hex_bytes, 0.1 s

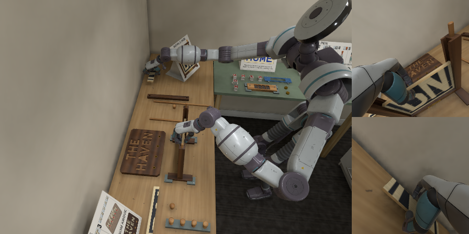R -164 1203 1633, 2 96 28, -100 0 9, 24, tips 25 27 134, 26 87 135, 9 56 78. L 63 1030 817, -2 100 2, 99 2 -13, 7, tips 21 -44 153, 29 -71 154, 6 -71 154. Base. Camera 1994, 2 72 69, 100 -2 0

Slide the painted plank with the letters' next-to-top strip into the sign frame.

800800800800800800EC88008008008007F37F9800800800800800800800800800FFF800800800800800800800800800800800800
